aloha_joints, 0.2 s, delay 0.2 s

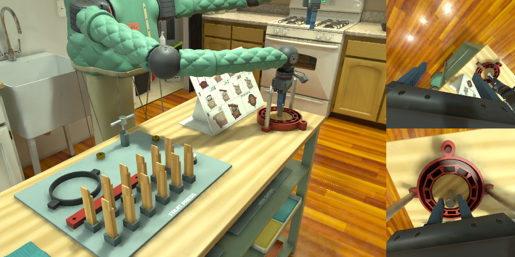R joints 80 10 -86 73 -101 88 54, 872 133 80, 0 0 -100, 17 -99 0, 32. L joints 98 61 -82 91 93 -104 61, 810 492 363, 0 0 -100, 51 -86 0, 110. Torso joints 699. Base. Camera 1396 -1097 615, -57 69 -45, 77 63 0
[1.705, 1.068, -1.432, 1.586, 1.630, -1.819, 1.059, 1.00, 1.391, 0.176, -1.507, 1.282, -1.759, 1.539, 0.935, 0.29, 0.699, 0.000, 0.000, 0.000]

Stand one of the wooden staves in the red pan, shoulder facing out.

[1.705, 1.068, -1.432, 1.586, 1.630, -1.819, 1.059, 1.00, 1.402, 0.177, -1.501, 1.286, -1.751, 1.551, 0.937, 0.33, 0.699, 0.000, 0.000, 0.000]
